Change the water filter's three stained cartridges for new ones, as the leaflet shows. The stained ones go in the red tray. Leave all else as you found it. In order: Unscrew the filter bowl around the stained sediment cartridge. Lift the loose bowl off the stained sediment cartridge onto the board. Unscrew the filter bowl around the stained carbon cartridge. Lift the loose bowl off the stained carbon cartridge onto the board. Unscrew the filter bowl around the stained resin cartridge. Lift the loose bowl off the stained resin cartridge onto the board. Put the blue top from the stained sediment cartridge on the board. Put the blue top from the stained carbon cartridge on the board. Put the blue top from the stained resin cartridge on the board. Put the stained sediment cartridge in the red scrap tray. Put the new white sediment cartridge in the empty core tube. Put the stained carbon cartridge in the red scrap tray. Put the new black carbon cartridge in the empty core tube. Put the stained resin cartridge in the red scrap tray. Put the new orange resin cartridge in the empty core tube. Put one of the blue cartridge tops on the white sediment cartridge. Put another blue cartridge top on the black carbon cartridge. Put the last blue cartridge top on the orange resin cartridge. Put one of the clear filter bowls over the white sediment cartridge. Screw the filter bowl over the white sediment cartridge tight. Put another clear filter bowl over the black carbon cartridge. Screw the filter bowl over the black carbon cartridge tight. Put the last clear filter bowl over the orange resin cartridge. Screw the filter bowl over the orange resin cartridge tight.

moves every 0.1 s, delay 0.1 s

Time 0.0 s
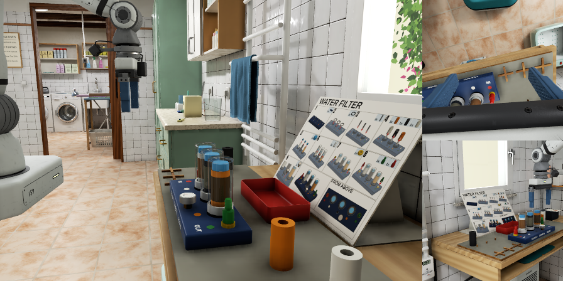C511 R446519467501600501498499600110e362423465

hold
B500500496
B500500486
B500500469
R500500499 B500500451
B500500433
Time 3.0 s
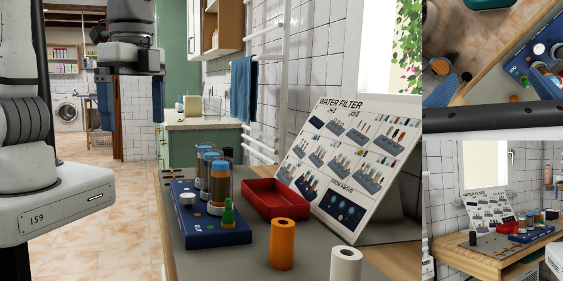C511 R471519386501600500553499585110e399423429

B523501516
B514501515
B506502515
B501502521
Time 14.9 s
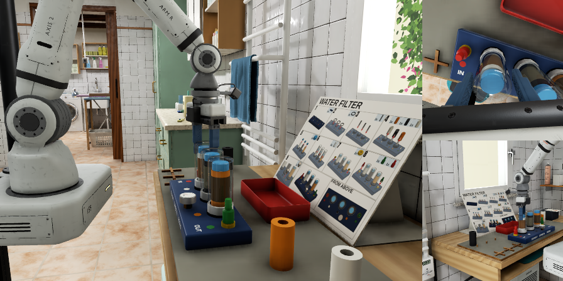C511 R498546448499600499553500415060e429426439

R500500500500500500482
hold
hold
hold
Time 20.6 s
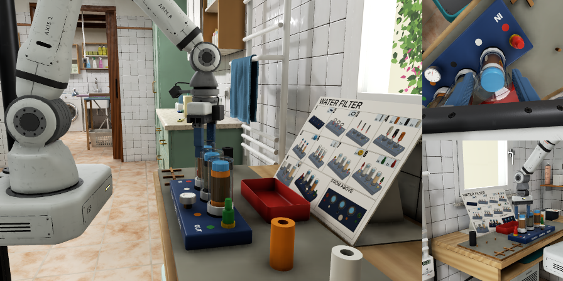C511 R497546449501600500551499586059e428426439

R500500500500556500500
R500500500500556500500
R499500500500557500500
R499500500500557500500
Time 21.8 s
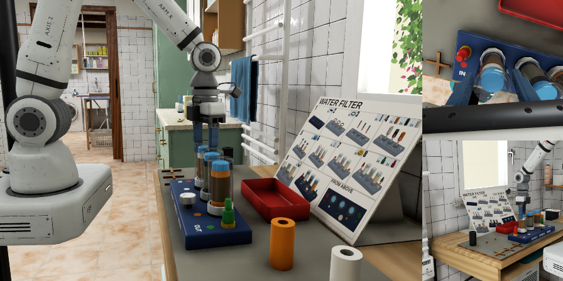C511 R498545448499600499551500414059e429426439

hold
hold
hold
hold
hold
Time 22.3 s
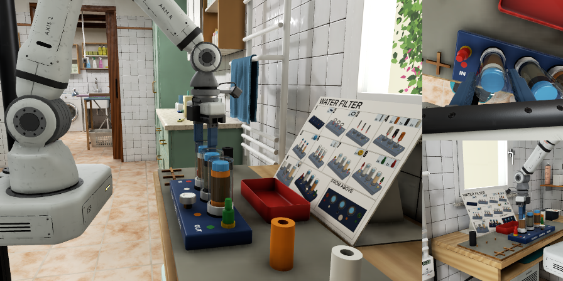C511 R498545448499600499551500414051e429426439

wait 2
R500500500500476499500
R500500500500453499500
R500500500500444500500
R500500500500444500500
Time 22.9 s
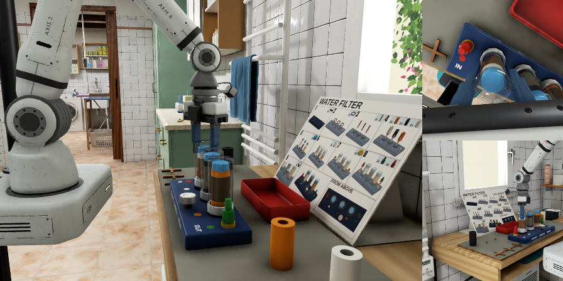C511 R498545448499600499583500444051e429426439

R500500499500444499500
R500500499500444499500
R500500499500443500500
R500500499500443500500
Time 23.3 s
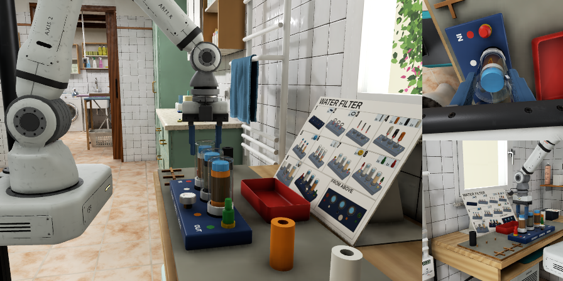C511 R498545449500600499599500513051e428426439

R500500499501444500500
R500500499501444500500
R500499499501443500500
R500499500501443500500
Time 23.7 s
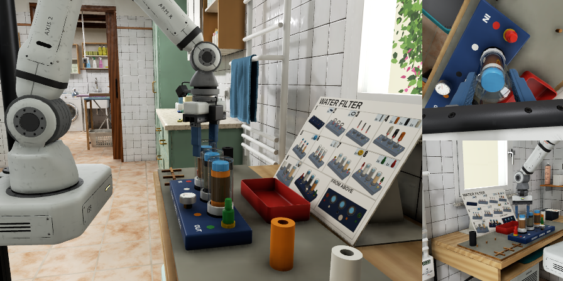C511 R497545449501600500548500588051e428426439

R500499500501444500500
R500499500501444500500
R500499500501444500500
R500499500501443500500
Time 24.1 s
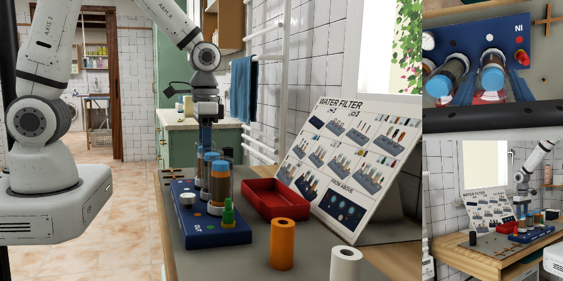C511 R496545449501600500468500595051e428426439

R499499499501443500500
R499499499501444500500
R499499499501444501500
R499499499500443501500
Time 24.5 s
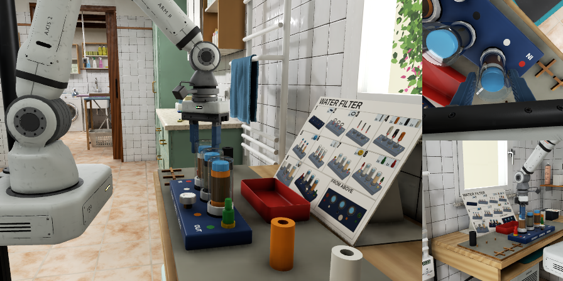C511 R496545448500600501408500540051e428426439

R500499499500443501500
R500499500500444501500
R500499499500444501500
R500499499500444501500
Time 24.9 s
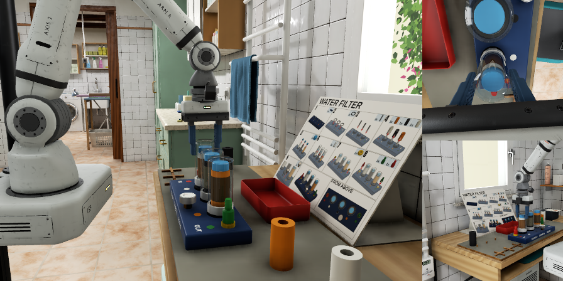C511 R497545447499600501409500459051e428426439

R500499499500443501500
R500499499500447501515
R500499499500467500509
R500499499500488500500
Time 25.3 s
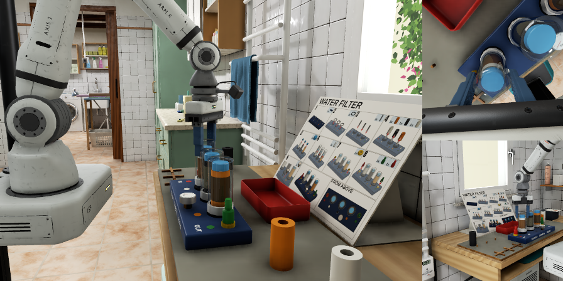C511 R497545447499600500458500409051e428426439

hold
hold
hold
R500500500500523500500
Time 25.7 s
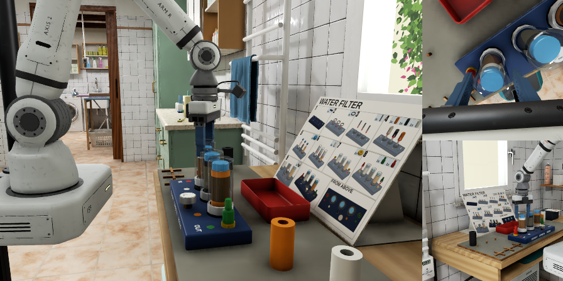C511 R497545447499600500468500405060e428426439

R500500501500546500500
R499500501500556501500
R499500500500556501500
R500500499499556500500
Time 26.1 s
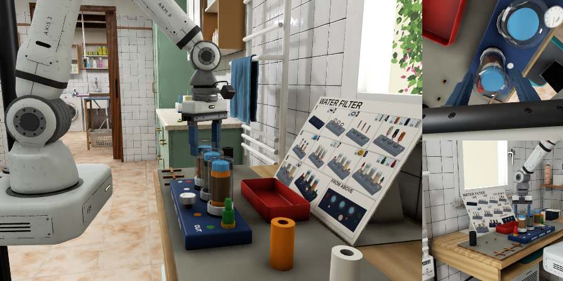C511 R496545447498600501412499452060e428426439

R500500499499556500500
R500500500500557500500
R500500500500557500500
R500500500500556500500
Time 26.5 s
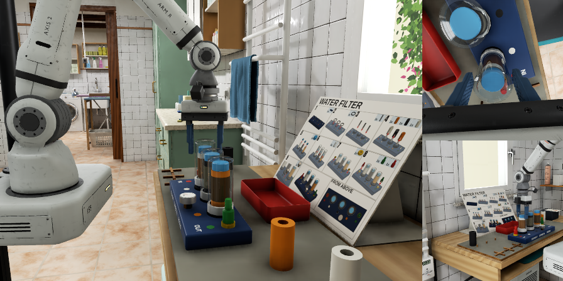C511 R496545447500600501403499523060e428426439

R500500500500556500500
R500500500500557500500
R500500500500557500500
R500500500500556500500
